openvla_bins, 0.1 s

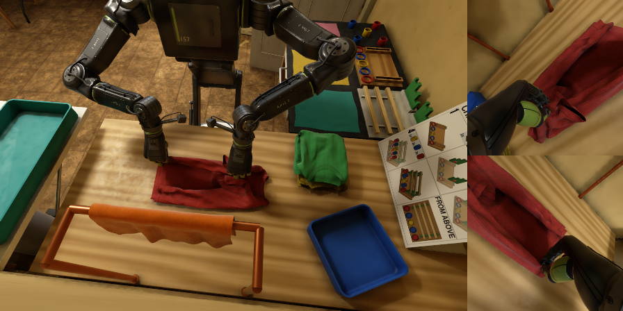R -252 5 886, 1 24 97, -2 97 -24, 0, tips 10 45 122, 17 54 125, 4 57 127, -13 47 122, -27 49 109. L 8 43 826, 6 25 97, 22 -95 23, 0, tips 16 -46 121, 22 -58 125, 4 -54 125, -13 -51 122, -28 -53 109. Base. Camera 812, 0 -52 -86

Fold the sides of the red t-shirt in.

127 130 128 130 127 129 0 128 128 128 128 128 128 128 127 127 128 128 128 128 128 128 128 133 127 131 128 127 0 128 128 128 128 128 128 128 128 128 128 128 128 128 128 128 128 128 128
